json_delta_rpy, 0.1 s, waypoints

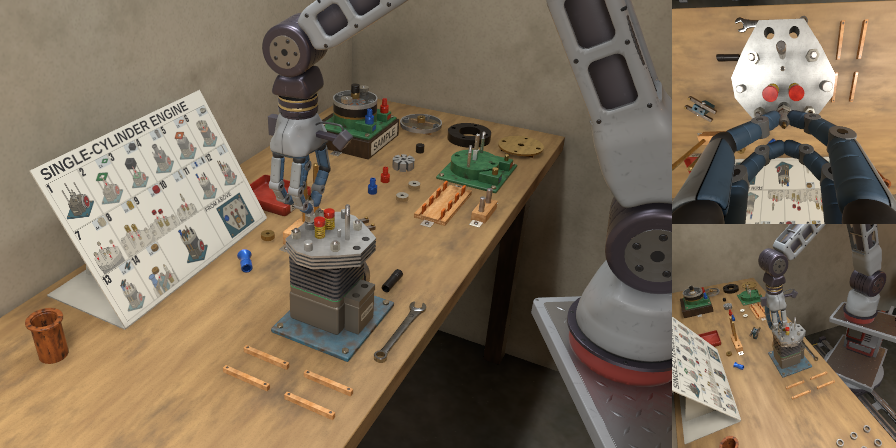R 756 -220 220, 0 0 -100, 55 84 0, 5, tips 19 -10 145, 18 11 146, -18 5 143, -18 -5 143. Base. Camera 755 752 761, -5 -85 -52, -100 6 0

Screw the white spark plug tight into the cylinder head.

{"arm": {"position": {"x": -9.6, "y": -8.5, "z": 1.0}, "rotation": {"roll": -0.2, "pitch": -0.3, "yaw": -43.7}, "grip": 0.00, "thumb": {"thumb_x": -0.9, "thumb_y": 20.9, "thumb_z": -11.0}, "index": {"index_x": 0.0, "index_y": -32.0, "index_z": -19.0}, "middle": {"middle_x": 0.0, "middle_y": -23.1, "middle_z": -13.8}, "ring": {"ring_x": 0.0, "ring_y": 24.0, "ring_z": -14.0}}, "base": {"forward": 0.0, "left": 0.1, "turn_left": 0.0}}
